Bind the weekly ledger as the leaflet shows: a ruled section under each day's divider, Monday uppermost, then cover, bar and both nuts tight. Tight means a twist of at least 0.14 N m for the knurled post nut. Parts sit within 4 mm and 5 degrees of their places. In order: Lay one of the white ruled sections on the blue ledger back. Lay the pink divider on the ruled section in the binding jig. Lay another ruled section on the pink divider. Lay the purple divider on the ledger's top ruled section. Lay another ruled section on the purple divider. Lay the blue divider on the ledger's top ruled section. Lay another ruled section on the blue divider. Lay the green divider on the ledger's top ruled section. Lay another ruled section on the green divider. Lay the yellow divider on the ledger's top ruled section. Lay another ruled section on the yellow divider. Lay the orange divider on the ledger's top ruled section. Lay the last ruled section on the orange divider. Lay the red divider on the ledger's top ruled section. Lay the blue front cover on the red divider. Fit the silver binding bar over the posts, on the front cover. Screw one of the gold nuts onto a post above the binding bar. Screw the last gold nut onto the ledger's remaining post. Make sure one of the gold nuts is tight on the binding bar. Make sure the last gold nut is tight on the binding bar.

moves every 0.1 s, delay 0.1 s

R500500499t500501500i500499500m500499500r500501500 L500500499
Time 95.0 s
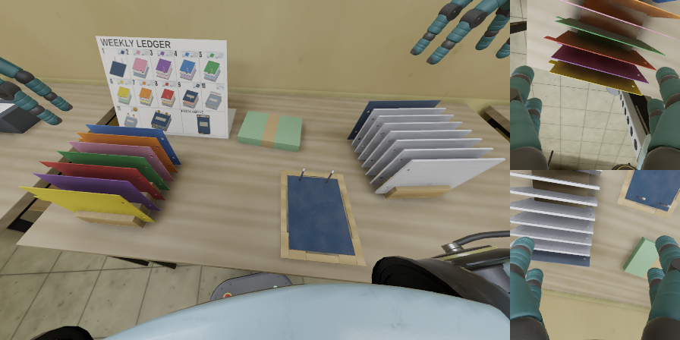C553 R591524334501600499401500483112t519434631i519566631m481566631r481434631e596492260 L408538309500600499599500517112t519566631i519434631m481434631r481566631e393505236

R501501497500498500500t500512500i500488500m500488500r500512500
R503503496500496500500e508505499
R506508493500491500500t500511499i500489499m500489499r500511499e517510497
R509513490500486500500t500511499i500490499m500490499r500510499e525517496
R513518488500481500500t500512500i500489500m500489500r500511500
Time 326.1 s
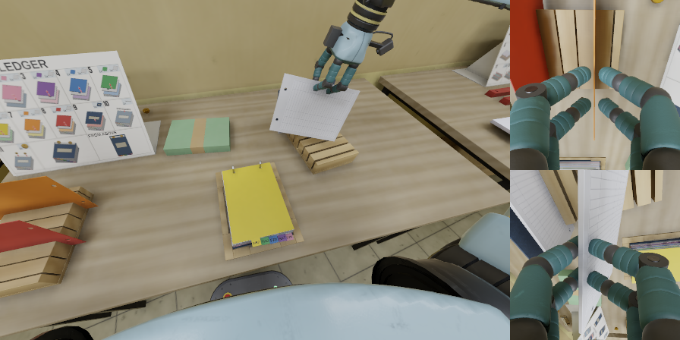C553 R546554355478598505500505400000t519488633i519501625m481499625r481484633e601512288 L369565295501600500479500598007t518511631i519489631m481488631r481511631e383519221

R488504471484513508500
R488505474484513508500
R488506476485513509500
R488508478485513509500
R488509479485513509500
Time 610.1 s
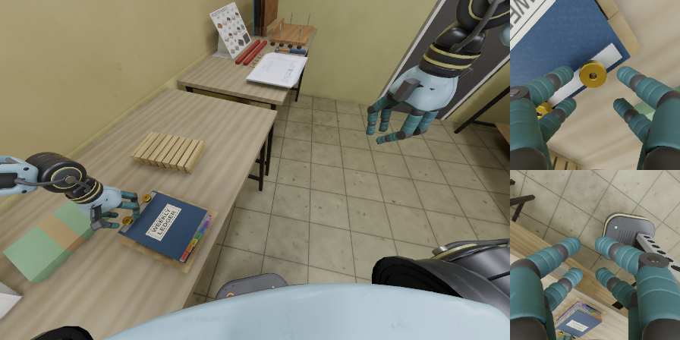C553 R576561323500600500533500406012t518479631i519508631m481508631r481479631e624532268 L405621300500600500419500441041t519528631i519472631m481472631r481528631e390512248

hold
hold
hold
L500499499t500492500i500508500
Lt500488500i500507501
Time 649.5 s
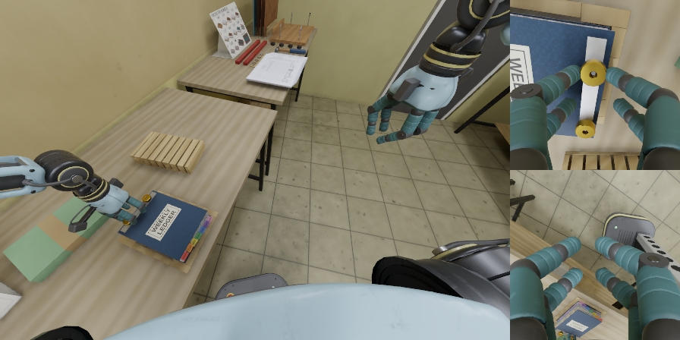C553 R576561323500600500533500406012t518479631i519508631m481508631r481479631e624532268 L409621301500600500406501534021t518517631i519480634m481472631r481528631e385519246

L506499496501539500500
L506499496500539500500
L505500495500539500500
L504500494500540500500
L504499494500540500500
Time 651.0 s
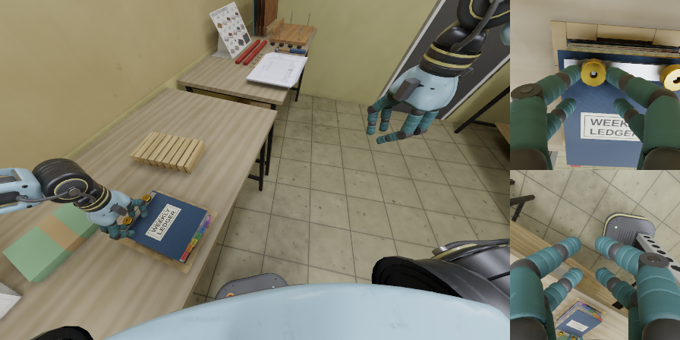C553 R576561323500600500533500406012t518479631i519508631m481508631r481479631e624532268 L412621295500600499540500592021t518517631i519480634m481472631r481528631e381524239

L496500493500539500500
L496500494500539500500
L495500494501539500500t501499500
L495499495501540500500t501499501
L494499495500540500500t501498501
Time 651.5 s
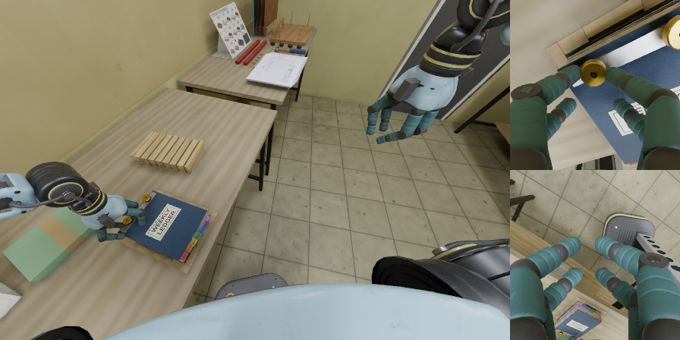C553 R576561323500600500533500406012t518479631i519508631m481508631r481479631e624532268 L411621293500600499581500558021t519518631i519481634m481472631r481528631e380526235

L494500496500540500500t500496500
L494500497500539500500t499494499
L494500498500539500500t498492497
L494500499500540500500
L493500499500540500500
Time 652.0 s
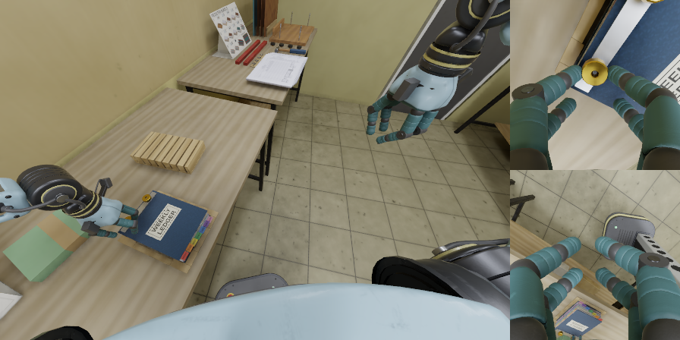C553 R576561323500600500533500406012t518479631i519508631m481508631r481479631e624532268 L408621293500600500600500508021t518518632i519481634m481472631r481528631e379528233

L494500499500540500500
L494500499500539500500
L495500500500534500500t501498499
L496500501501527500500
L498500502500517500500t502497498
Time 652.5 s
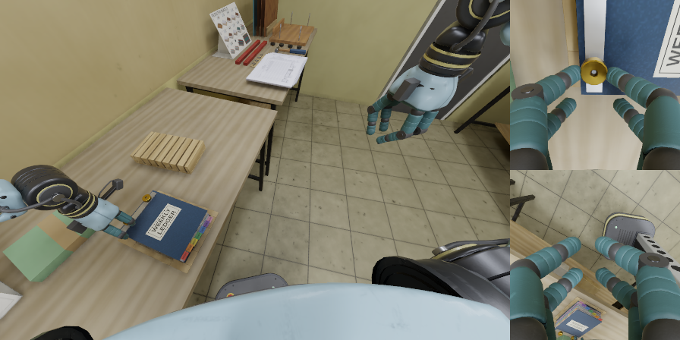C553 R576561323500600500533500406012t518479631i519508631m481508631r481479631e624532269 L406622293500600499590500457021t519518631i519480634m481472631r481528631e379529232

Lt501496498
Lt500494497
L501499499t499493498
hold
hold
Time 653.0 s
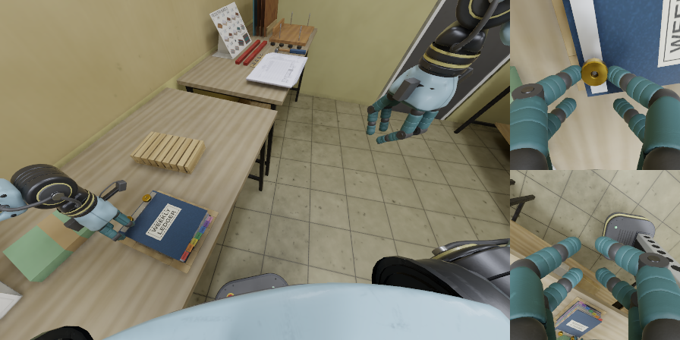C553 R576561323500600500533500406012t518479631i519508631m481508631r481479631e624532268 L406622293500600499585500448021t519518631i519481634m481472631r481528631e379529232

L500499499501503500500
L499499500501507500500
L498499500500513500500
L498499501500518500500
L498499501500521500500
L498499502500523500500
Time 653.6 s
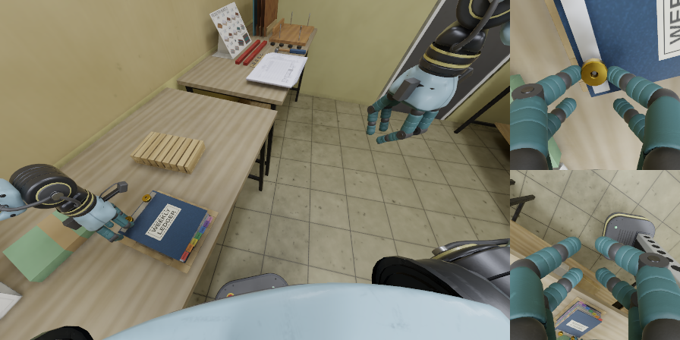C553 R576561323500600500533500406012t518479631i519508631m481508631r481479631e624532268 L405622293500600500575500434021t519518631i519481634m481472631r481528631e378530232

L498499501500523500500
L497500501500523500500t499499500
L497500501500523500500t499498500
L497500501500522500500t498497501
L498500501500519500500t498495500
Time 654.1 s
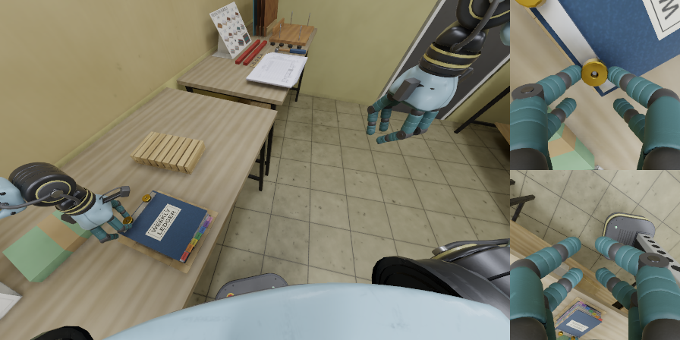C553 R576561323500600500533500406012t518479631i519508631m481508631r481479631e624532268 L405622294499600500551500414022t518518632i519481634m481472631r481528631e378530232

L499499501500515500500t499493499
L500499500500510500500t500492498
hold
hold
hold
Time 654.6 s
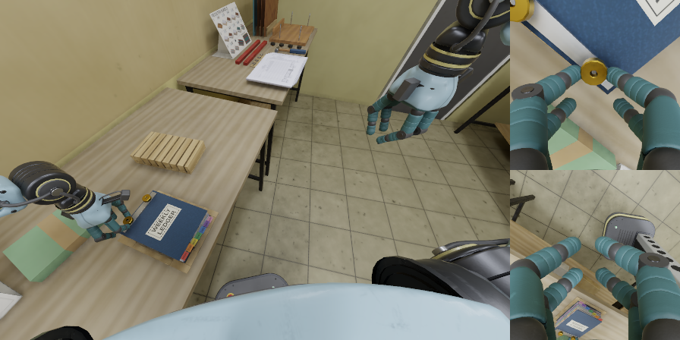C553 R576561323500600500533500406012t518479631i519508631m481508631r481479631e624532268 L404622295499600500538500408021t518517632i519480634m481472631r481528631e378530232

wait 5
L501500499500502500500
L501500500500505500500
L501500500500508500500
L500500501500510500500
L500499501500512500500
L499499501500512500500
